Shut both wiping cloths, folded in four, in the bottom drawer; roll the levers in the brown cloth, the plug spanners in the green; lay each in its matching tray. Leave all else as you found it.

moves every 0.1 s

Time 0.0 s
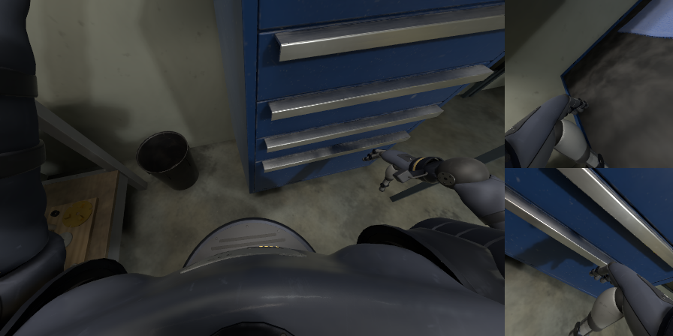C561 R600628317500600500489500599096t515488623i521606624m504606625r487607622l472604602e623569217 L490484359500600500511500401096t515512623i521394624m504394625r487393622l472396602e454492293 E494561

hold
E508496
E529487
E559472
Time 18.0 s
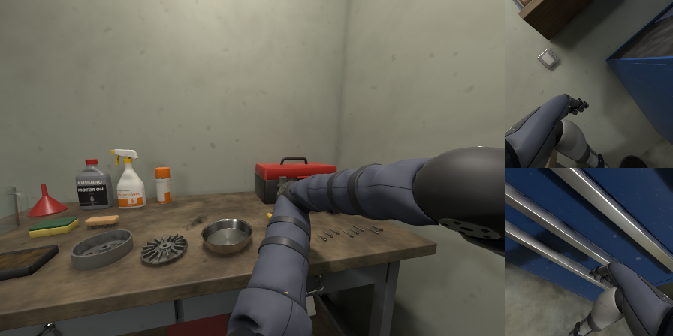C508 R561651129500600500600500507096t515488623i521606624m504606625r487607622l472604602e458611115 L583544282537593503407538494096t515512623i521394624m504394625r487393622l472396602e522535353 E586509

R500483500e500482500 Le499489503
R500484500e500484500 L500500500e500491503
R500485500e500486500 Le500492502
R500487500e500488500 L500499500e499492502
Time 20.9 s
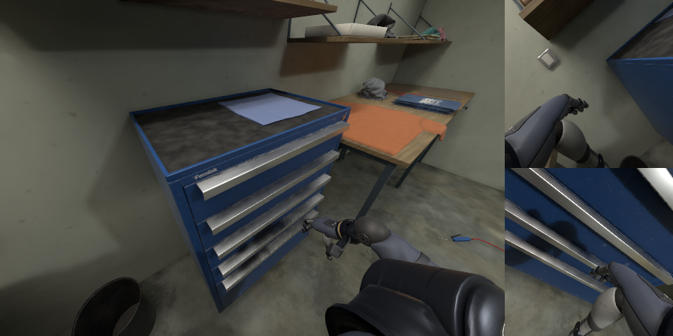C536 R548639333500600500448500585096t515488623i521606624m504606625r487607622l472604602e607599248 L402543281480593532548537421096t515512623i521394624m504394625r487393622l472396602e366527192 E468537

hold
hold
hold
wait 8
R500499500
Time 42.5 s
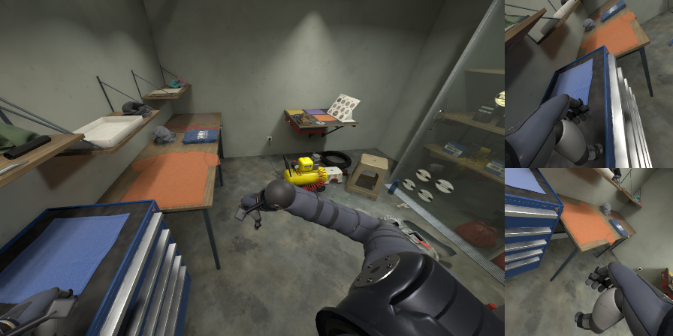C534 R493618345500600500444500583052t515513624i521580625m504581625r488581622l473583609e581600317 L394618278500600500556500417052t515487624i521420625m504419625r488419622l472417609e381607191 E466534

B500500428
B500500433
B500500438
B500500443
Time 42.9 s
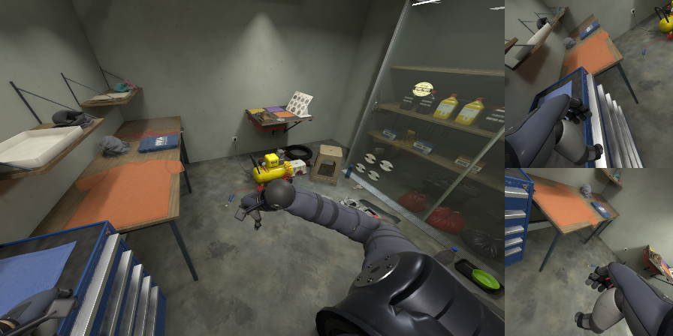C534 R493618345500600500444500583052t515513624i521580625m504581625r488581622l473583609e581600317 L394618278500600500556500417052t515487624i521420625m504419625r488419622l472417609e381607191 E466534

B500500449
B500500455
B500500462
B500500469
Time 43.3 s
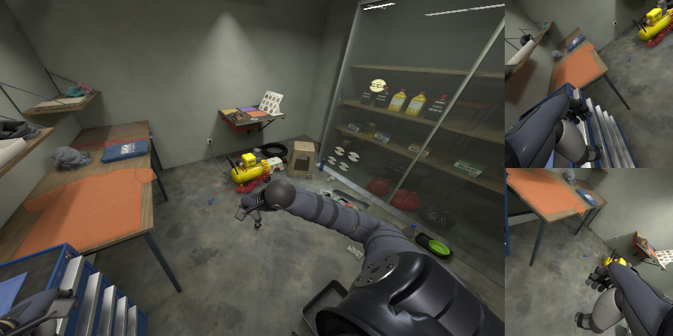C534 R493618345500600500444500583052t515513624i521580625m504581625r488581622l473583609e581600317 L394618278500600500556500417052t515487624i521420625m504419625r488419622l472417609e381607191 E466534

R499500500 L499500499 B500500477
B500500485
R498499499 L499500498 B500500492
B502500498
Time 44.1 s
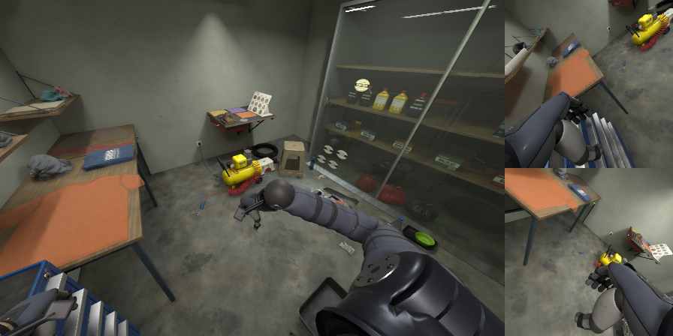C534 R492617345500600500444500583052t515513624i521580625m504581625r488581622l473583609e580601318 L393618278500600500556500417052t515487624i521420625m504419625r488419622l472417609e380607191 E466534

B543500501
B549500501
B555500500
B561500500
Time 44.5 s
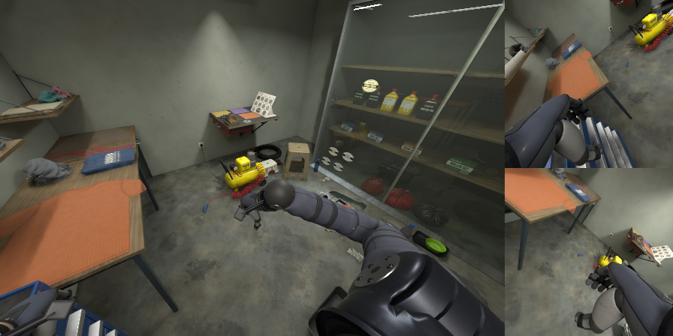C534 R492617345500600500444500583052t515513624i521580625m504581625r488581622l473583609e580601318 L393618278500600500556500417052t515487624i521420625m504419625r488419622l472417609e380607191 E466534

B565500500
B568500501
B570500501
B571500501
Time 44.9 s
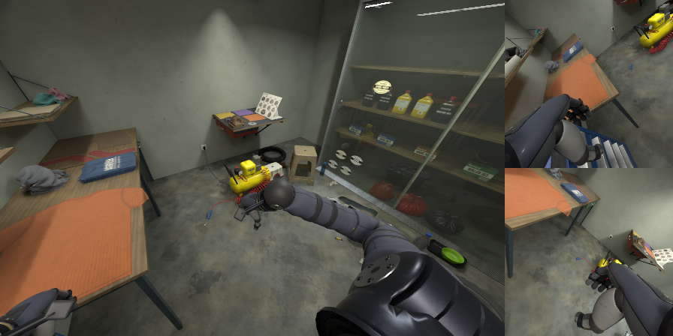C534 R492618345500600500444500583052t515513624i521580625m504581625r488581622l473583609e581600317 L394618278500600500556500417052t515487624i521420625m504419625r488419622l472417609e381607190 E466534

B570500500
B568500500
B565500500
B562500500
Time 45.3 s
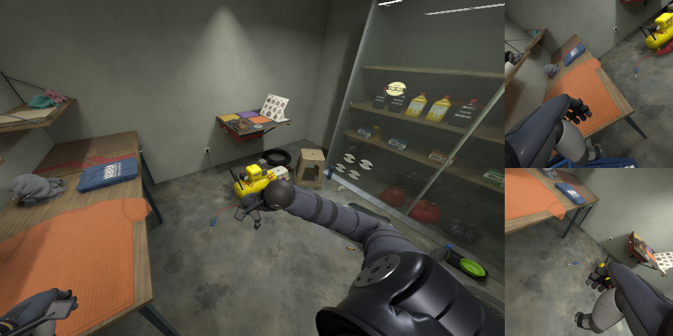C534 R493618345500600500444500583052t515513624i521580625m504581625r488581622l473583609e581600317 L394618277500600500556500417052t515487624i521420625m504419625r488419622l472417609e381607190 E466534

B557500500
B551500501
B543500501
B536500500
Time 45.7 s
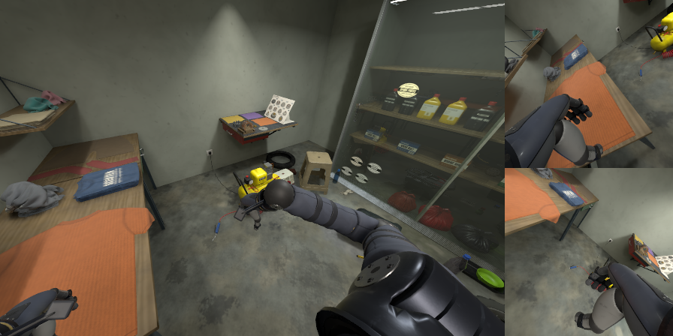C534 R493618345500600500444500583052t515513624i521580625m504581625r488581622l473583609e581600316 L394618277500600500556500417052t515487624i521420625m504419625r488419622l472417609e381607190 E466534

B528500500
B519500500
B510500500
B503500501
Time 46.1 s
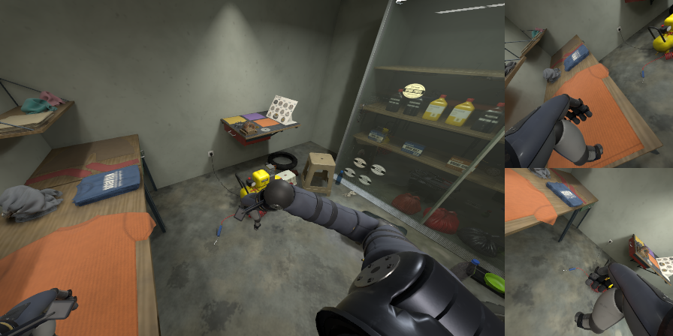C534 R493618345500600500444500583052t515513624i521580625m504581625r488581622l473583609e581600316 L394618277500600500556500417052t515487624i521420625m504419625r488419622l472417609e381607190 E466534

B500500506
B499500514
B500500522
R498500501 L498501500 B500500528
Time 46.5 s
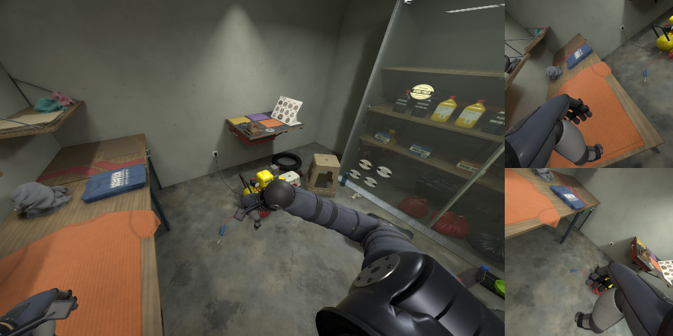C534 R492618345500600500444500583052t515513624i521580625m504581625r488581622l473583609e580601317 L393618278500600500556500417052t515487624i521420625m504419625r488419622l472417609e380607191 E466534

B500500535
B500500541
R500499498 B500500548
L500499499 B500500553
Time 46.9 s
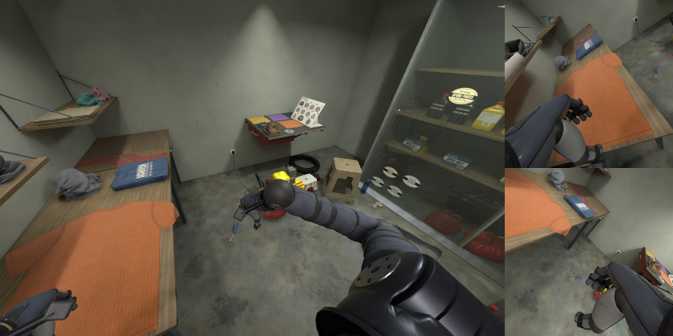C534 R492617345500600500444500583052t515513624i521580625m504581625r488581622l473583609e580601317 L393618277500600500556500417052t515487624i521420625m504419625r488419622l472417609e381607190 E466534

R499500500 B500500559
B500500564
R499500500 B500500569
L500500499 B500500572
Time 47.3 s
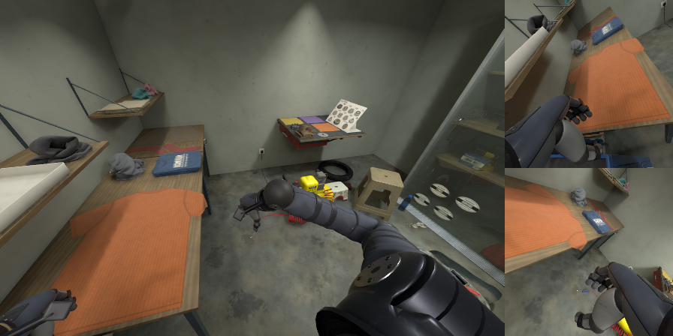C534 R492618345500600500444500583052t515513624i521580625m504581625r488581622l473583609e577601319 L393618277500600500556500417052t515487624i521420625m504419625r488419622l472417609e381607187 E466534

B500500576
B500500579
B500500581
B500500583
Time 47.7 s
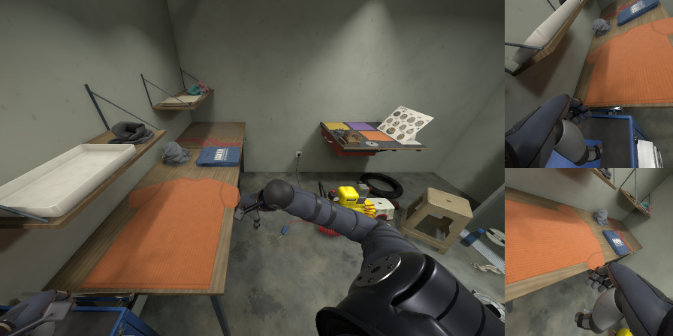C534 R492618345500600500444500583052t515513624i521580625m504581625r488581622l473583609e577601320 L393618277500600500556500417052t515487624i521420625m504419625r488419622l472417609e382607186 E466534

B500500585
L500500499 B500500585
B500500585
B500500584
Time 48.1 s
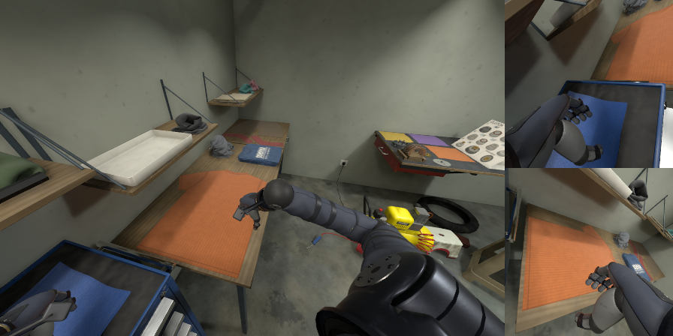C534 R492618345500600500444500583052t515513624i521580625m504581625r488581622l473583609e580601317 L393618277500600500556500417052t515487624i521420625m504419625r488419622l472417609e381607190 E466534

B500500583
B500500581
B500500579
B500500576
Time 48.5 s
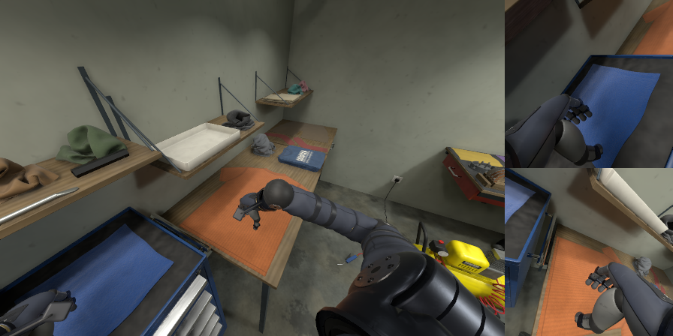C534 R492618345500600500444500583052t515513624i521580625m504581625r488581622l473583609e580601317 L393618277500600500556500417052t515487624i521420625m504419625r488419622l472417609e381607190 E466534

B500500572
B500500568
B500500563
B500500558
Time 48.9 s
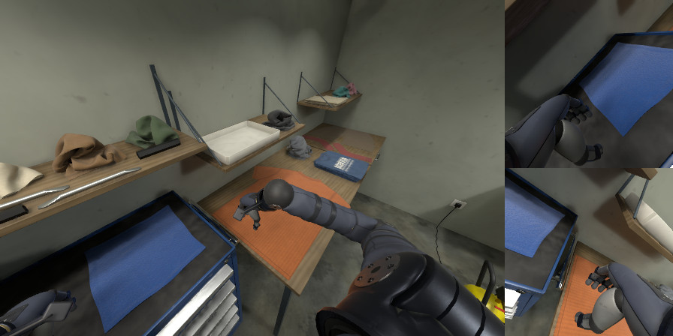C534 R492618345500600500444500583052t515513624i521580625m504581625r488581622l473583609e580601317 L393618277500600500556500417052t515487624i521420625m504419625r488419622l472417609e381607190 E466534

B500500552
L501499501 B500500546
R501500500 B500500540
B500500533
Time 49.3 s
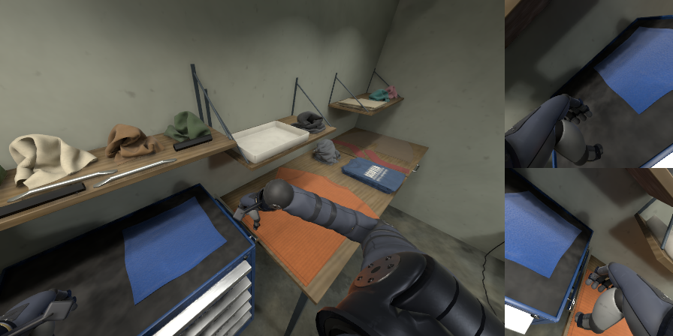C534 R492618345500600500444500583052t515513624i521580625m504581625r488581622l473583609e580601317 L393618277500600500556500417052t515487624i521420625m504419625r488419622l472417609e381607190 E466534

B500500527
B500500520
R501500500 B500500512
L501500501 B500500505
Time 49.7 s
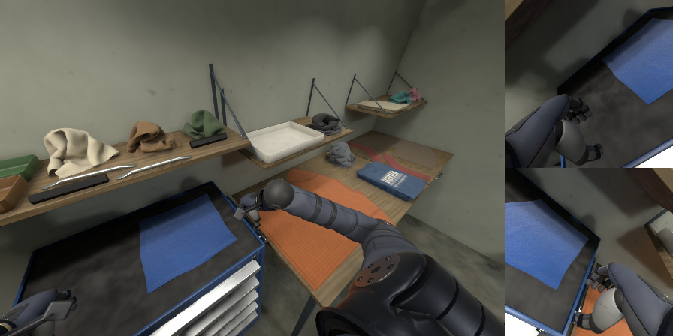C534 R492618345500600500444500583052t515513624i521580625m504581625r488581622l473583609e580601317 L393618277500600500556500417052t515487624i521420625m504419625r488419622l472417609e381607190 E466534

L501500501
R501500500
hold
hold
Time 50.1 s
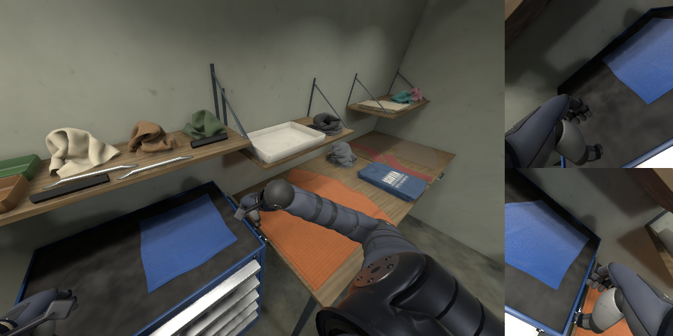C534 R492618345500600500444500583052t515513624i521580625m504581625r488581622l473583609e580601317 L393618278500600500556500417052t515487624i521420625m504419625r488419622l472417609e381607190 E466534

E501500
E516503
E545509
E578516
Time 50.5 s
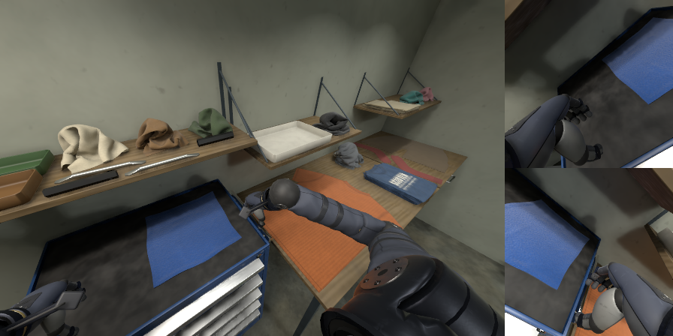C535 R500617345500600500449500586052t515513624i521580625m504581625r488581622l473583609e586600312 L397618284500600500551500414052t515487624i521420625m504419625r488419622l472417609e379607198 E469535

E602521
E608522
E593518
E561512
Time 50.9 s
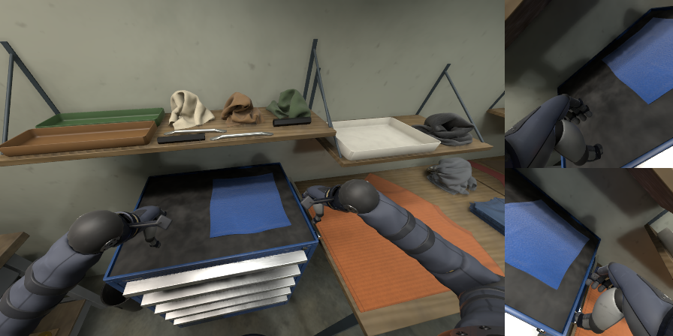C540 R548615333500600500490500599052t515513624i521580625m504581625r488581622l473583609e612598267 L429616320500600500510500401052t515487624i521420625m504419625r488419622l472417609e376605249 E494540

hold
hold
hold
hold
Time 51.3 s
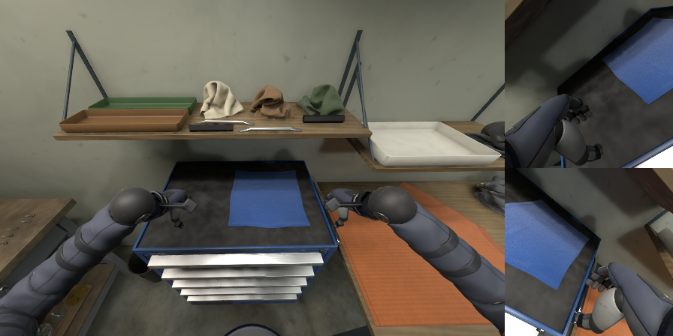C541 R559615327500600500500500600052t515513624i521580625m504581625r488581622l473583609e616598254 L439615327500600500500500400052t515487624i521420625m504419625r488419622l472417609e379604262 E500541

hold
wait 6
R497503505501500500500t500503500i500497500m500498500r500497500l500497500 L505503505501500500500t500497500i500503500m500502500r500503500l500503500
R494506512502500500500t500505500i500495500m500495500r500495500l500495500 L510507511502500500500t500495500i500505500m500505500r500505500l500505500
R491509518502500500500r500495500 L513510519503500500500r500505500
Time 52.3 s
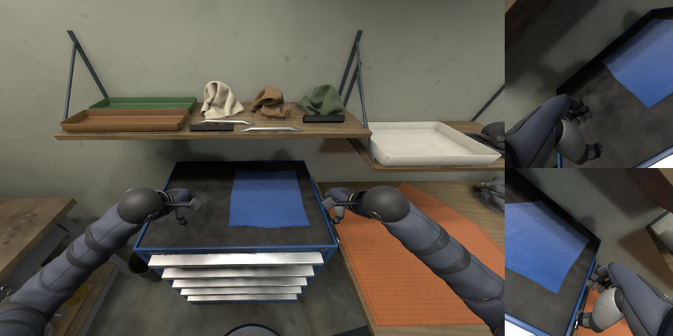C541 R557617330500600502501498600046t515516624i521577625m504577625r488578622l473579609e614600255 L442617330500600502500502400046t515484624i521423625m504422625r488423622l472421609e381606264 E500541

R490511523503500500500t500504500m500499500 L515512524503500500500t500496500i500502500m500501500
R489514527504500500500t501514498i500493499m500497499 L518513528504500500500t500486498i500507499m500503499
R488514530505500500500t500503500i500497500m500499500 L520513531505500500500t500497500i500503500m500501500
R488513532505500500500t499497500i500501500 L521512532505500500500t500503500i500499500
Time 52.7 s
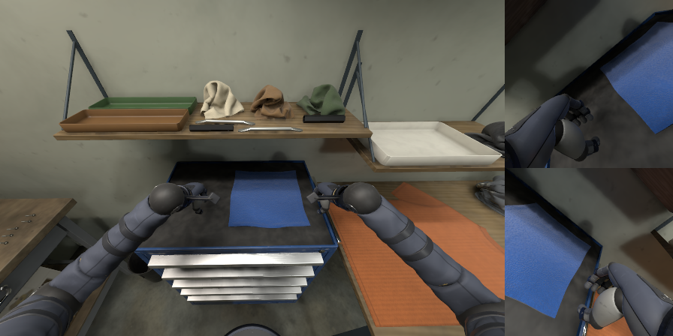C541 R552622342500600507500493600034t516524624i521572625m504575625r488576622l473578609e607605261 L450623343500600507500507400034t515476624i521428625m504425625r488424622l472422609e390610270 E500541

R488512533505500500500t499493501 L522512532505500500500
R489512533505500500500 L521510533505500500500
R490512534505500500500 L521509534505500500500
R491510535 L520508535
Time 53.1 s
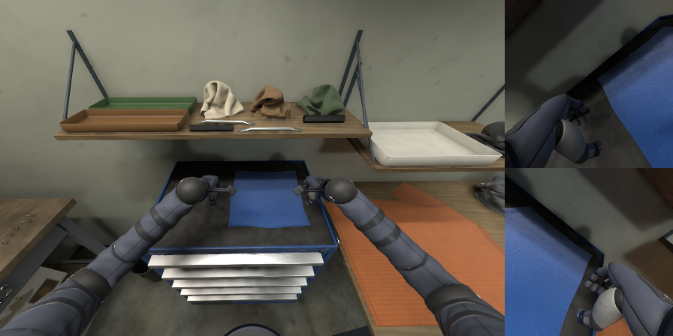C541 R548628357500599513500487599041t515519624i521575625m504575625r488576622l473578609e599609268 L459627357500599513499513401042t515481624i521425625m504425625r488424622l472422609e400612277 E500541

R492508536502500500500 L519507535502500500500
R494507537 L519507536
R494507537 L519507537
R495505537500500500500 L519506537500500500500e525490523
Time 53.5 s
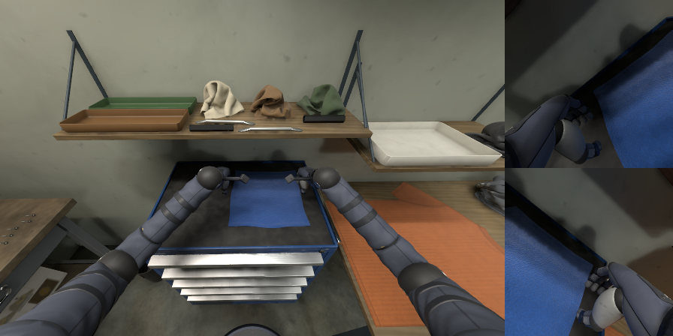C541 R545631373500599514500486599041t515519624i521575625m504575625r488576622l473578609e591609278 L467630373500599514499514401042t515481624i521425625m504425625r488424622l472422609e411611286 E500541

R496504537 L518506536e525488523
R497504537500500501500 L518506537499500499500e527487523
R497504536499500501500 L518506537
R499503534 L516504535
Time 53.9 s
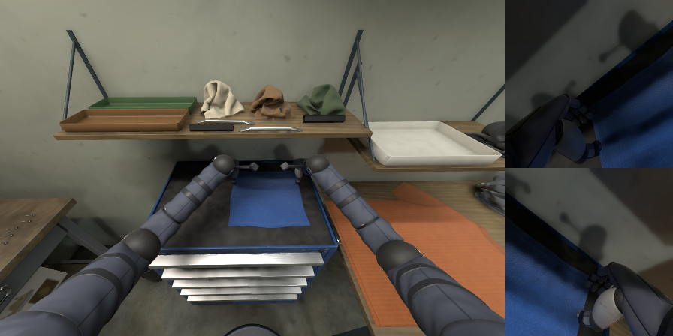C541 R544632389500599512500488599041t515519624i521575625m504575625r488576622l473578609e582605288 L475633389500599512499512401042t515481624i521425625m504425625r488424622l472422609e423605296 E500541

R500502531 L513503531
R500501524 L510501524500500500500
R499500518 L507500518
R499499509 L504499510
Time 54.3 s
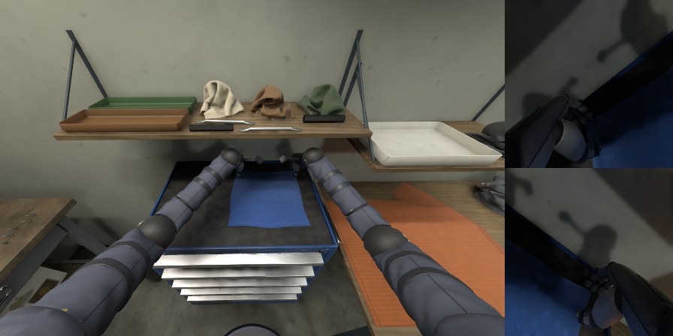C541 R543633399500599512500488599041t515519624i521575625m504575625r488576622l473578609e576601295 L479634398500599511499511401042t515481624i521425625m504425625r488424622l472422609e433599302 E500541

R500499503
hold
hold
hold
hold
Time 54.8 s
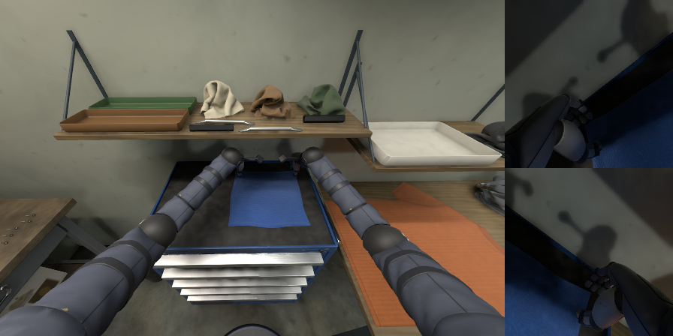C541 R543633399500599512500488599041t515519624i521575625m504575625r488576622l473578609e575601296 L480633399500599512499512401042t515481624i521425625m504425625r488424622l472422609e433599303 E500541

R500502499496500500500 L498502500497499500500
R499504499492500500500 L497504500493499500500
R498505499491500499500 L497504501492500500500
R498505499492500499500 L497504500493500500500
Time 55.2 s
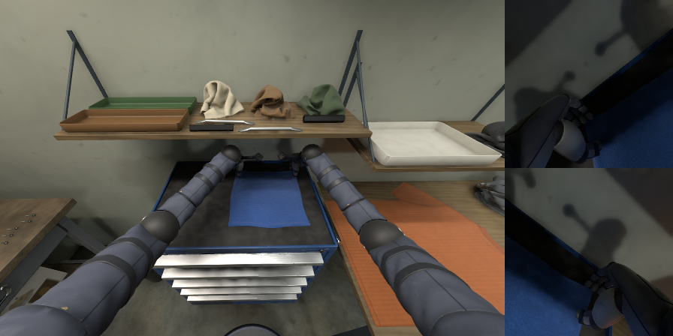C541 R543634399500600505500495600041t515519624i521575625m504575625r488576622l473578609e573598299 L479634399500600506500506400042t515481624i521425625m504425625r488424622l472422609e435596304 E500541

L498502500495500500500
hold
hold
hold
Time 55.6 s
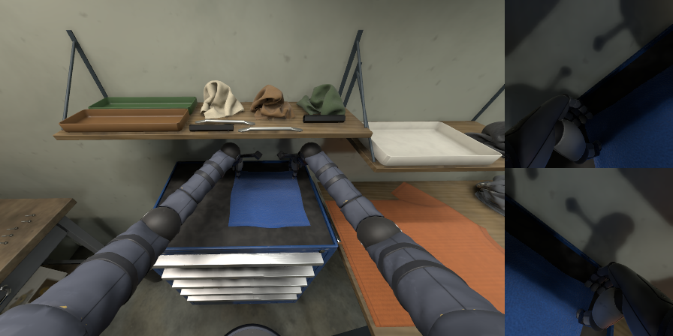C541 R543635398500600500500500600041t515519624i521575625m504575625r488576622l473578609e572597300 L478635398500600500500500400042t515481624i521425625m504425625r488424622l472422609e436595305 E500541

hold
R499500500
L499500499
L499500499
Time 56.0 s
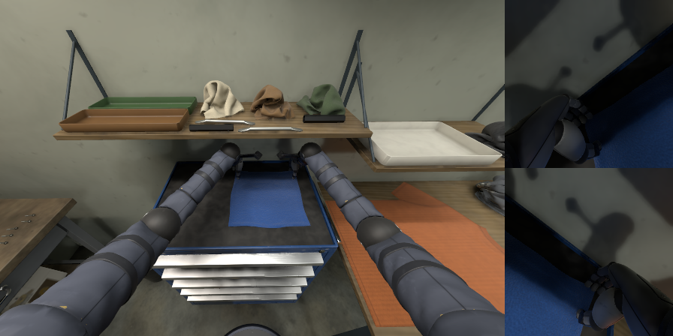C541 R543635398500600500500500600041t515519624i521575625m504575625r488576622l473578609e572597299 L478635398500600500500500400042t515481624i521425625m504425625r488424622l472422609e436595305 E500541

hold
hold
R500501500 L500501500
R500502500 L500502500
R500503500 L500503500
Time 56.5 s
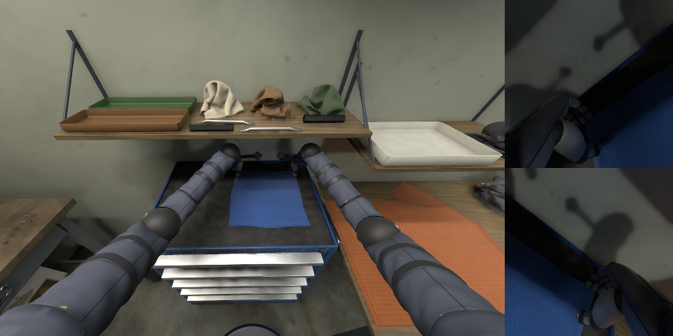C541 R543636398500600500500500600041t515519624i521575625m504575625r488576622l473578609e572597299 L478636398500600500500500400042t515481624i521425625m504425625r488424622l472422609e436595305 E500541

R500503500 L500503500
R500503500 L500503500
R500504500 L500504499
R500504500 L500504499
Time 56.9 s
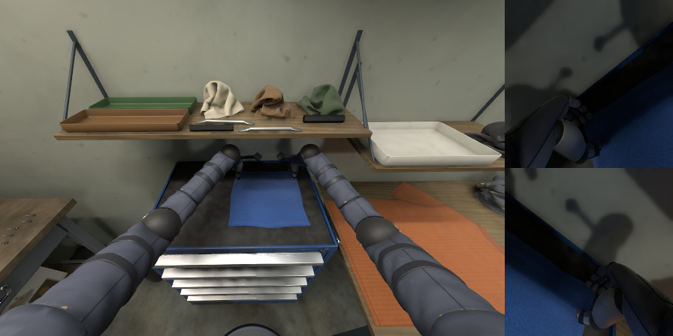C541 R543637399500600500500500600041t515519624i521575625m504575625r488576622l473578609e571598300 L478637398500600500500500400042t515481624i521425625m504425625r488424622l472422609e436595305 E500541

R500505500 L500504500
L500505501
Lt500500501
hold
Lm500500501
hold
Rt501499500m500500501
hold
Rt501505500i500496500m500495500r500495500l500494500 Lt500494500i500505500m500505500r500505500l500506500
